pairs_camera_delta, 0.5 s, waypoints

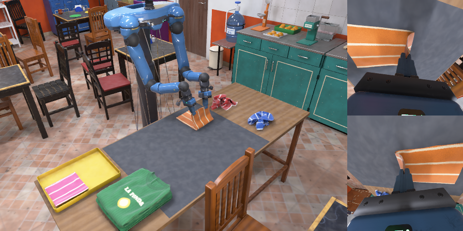R 145 -16 1919, 34 83 45, -61 -17 77, 2. L 242 -65 1986, 8 96 26, 61 16 -77, 2. Base. Camera 1981, -3 -83 -56

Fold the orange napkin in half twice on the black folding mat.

R: position x=-38 y=-13 z=+44 rotation rx=-8.7 ry=+4.5 rz=-6.1 grip=-2 | L: position x=-37 y=-12 z=+44 rotation rx=-8.7 ry=+4.9 rz=-5.9 grip=-2 | base forward=+0 left=+0 turn_left=+0.0
